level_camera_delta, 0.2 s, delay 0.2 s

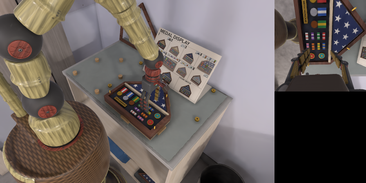R 65 770 621, 1 100 0, 68 0 73, 80. Base. Camera 909, 0 74 67, 100 0 0

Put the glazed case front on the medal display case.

R497481517501501500480 B500500500
